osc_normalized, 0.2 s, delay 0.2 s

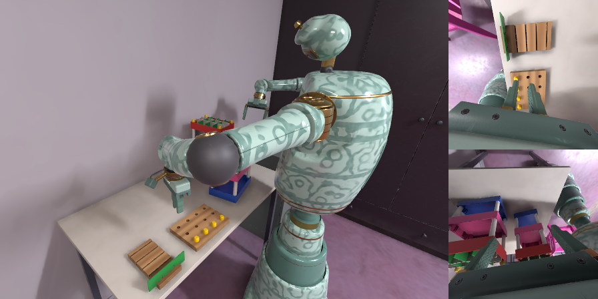R 398 -371 303, -1 50 -87, -100 -2 0, 110. L 386 370 193, -1 -1 -100, 87 -48 0, 20. Base. Camera 4 827 679, 39 -82 -42, -89 -45 4

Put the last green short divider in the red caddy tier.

[0.000, 0.000, 0.000, 0.000, 0.000, 0.000, -1.00, -0.058, 0.206, -0.221, 0.005, -0.009, 0.155, 0.63, 0.000, 0.000, 0.000]
